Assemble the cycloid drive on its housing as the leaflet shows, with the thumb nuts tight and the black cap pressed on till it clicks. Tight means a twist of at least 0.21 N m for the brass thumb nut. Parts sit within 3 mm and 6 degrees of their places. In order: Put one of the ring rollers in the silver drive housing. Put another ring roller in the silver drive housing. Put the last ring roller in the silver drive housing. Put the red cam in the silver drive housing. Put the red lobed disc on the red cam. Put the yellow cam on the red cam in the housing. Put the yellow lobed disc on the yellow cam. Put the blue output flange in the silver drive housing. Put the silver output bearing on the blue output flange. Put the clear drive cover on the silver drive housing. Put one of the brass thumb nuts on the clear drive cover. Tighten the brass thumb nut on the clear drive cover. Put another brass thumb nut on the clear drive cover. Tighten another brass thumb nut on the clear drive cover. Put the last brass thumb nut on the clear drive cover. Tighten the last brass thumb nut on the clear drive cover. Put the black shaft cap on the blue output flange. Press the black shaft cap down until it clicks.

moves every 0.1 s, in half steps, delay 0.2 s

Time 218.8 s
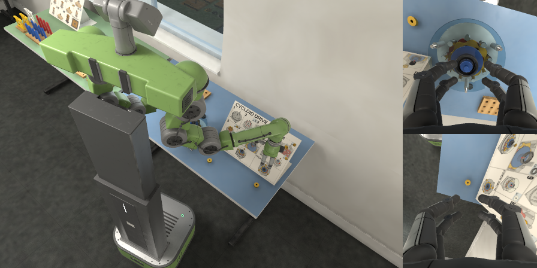C552 R588812456500600501524500597035t519474646i518525646m482525646r482474647e510757444 L487823542501600499412502547053t519535646i518466646m482465646r482535646e421766499

R499594498501422497500 L404456540501470502500
R497594499501422497500 L403456538501464502500
R497592499501424497500 L401456534499462503500
R500588500501430497500 L400458532499462503500
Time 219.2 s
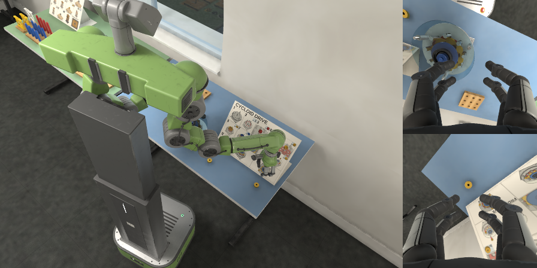C552 R587833457498600501468499595036t519474646i518526646m482525647r482474647e511762444 L468813550502600499404502529056t519536646i518464646m482464646r482536646e412765496

R500574500501444497500 L398462538499462503500
R500558500501458497500 L398464542499462503500
R498540501501474497500 L400466541499462503500
R496528502501488497500 L401466539500462504500
